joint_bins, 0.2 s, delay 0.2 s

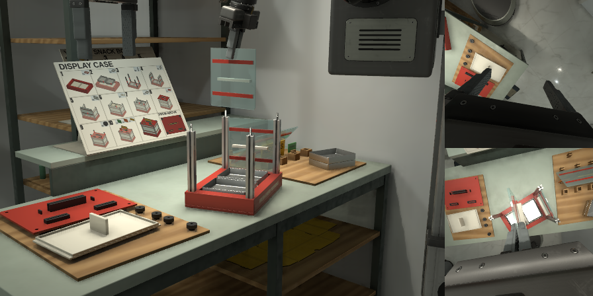R joints 128 21 -117 130 -66 7 31, 456 -179 396, 25 -7 -97, -28 -96 0, 4. L joints -29 133 28 118 -64 27 146, 432 421 427, 0 0 -100, 0 100 0, 110. Torso joints 915. Base. Camera -50 1121 454, 37 -90 -22, -92 -38 0

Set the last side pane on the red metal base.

126 114 135 121 129 129 122 0 128 128 128 128 128 128 128 255 128 128 128 128
